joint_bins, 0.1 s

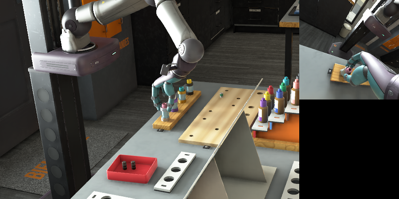R joints -11 72 -55 67 -142 -99 -29, 513 -159 66, 1 -3 -100, -98 21 -2, 21, tips 15 29 124, 23 65 125, 6 65 125, -10 40 58, -21 40 53. Torso joints 681. Base. Camera 1265 -1505 733, -48 79 -38, 87 49 -8

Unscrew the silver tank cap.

113 132 115 140 128 145 93 16 128 128 128 128 128 128 128 128 128 128 128 128 128 128 127 128 128 128 128
